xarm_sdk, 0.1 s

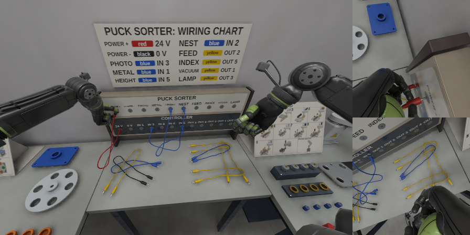R 351 -298 329, -4 87 -49, 37 -44 -82, 14, tips 17 27 106, 17 67 108, 7 43 74, -10 40 66, -21 40 59. L 667 108 253, 40 -65 -65, -17 -75 64, 1, tips 18 -34 107, 19 -55 109, 7 -45 62, -10 -43 56, -22 -42 50. Base. Head -17 36. Camera 107 -28 605, 77 -24 -59, -29 -96 0
right.set_servo_cartesian([351.0, -298.4, 329.5, -120.8, -17.8, 12.9])
right.set_gripper_position(121)
right.move_thumb(17.1, 26.5, 106.3)
right.move_index(17.3, 67.1, 107.9)
right.move_middle(6.6, 43.2, 73.7)
right.move_ring(-9.9, 40.0, 65.7)
right.move_little(-21.2, 39.5, 59.0)
left.set_servo_cartesian([667.0, 108.4, 253.0, 135.4, -23.8, 9.1])
left.set_gripper_position(11)
left.move_thumb(18.2, -34.0, 106.8)
left.move_index(18.9, -55.0, 108.8)
left.move_middle(6.7, -45.4, 62.0)
left.move_ring(-9.9, -43.2, 55.7)
left.move_little(-21.9, -41.9, 50.4)
base.move(0.0, 0.0, 0.0)
head.move(-17.0, 35.9)

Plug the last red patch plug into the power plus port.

right.set_servo_cartesian([350.8, -298.1, 329.6, -120.9, -17.7, 13.0])
right.set_gripper_position(122)
right.move_thumb(17.1, 25.8, 105.9)
right.move_index(17.3, 67.2, 107.9)
right.move_middle(6.6, 43.5, 73.1)
right.move_ring(-10.0, 40.4, 65.5)
right.move_little(-20.9, 39.5, 59.1)
left.set_servo_cartesian([671.9, 109.3, 254.9, 135.4, -23.9, 9.2])
left.set_gripper_position(0)
left.move_thumb(19.1, -42.2, 102.6)
left.move_index(20.5, -46.1, 103.0)
left.move_middle(6.7, -45.4, 61.9)
left.move_ring(-10.0, -43.4, 55.6)
left.move_little(-21.5, -41.9, 50.3)
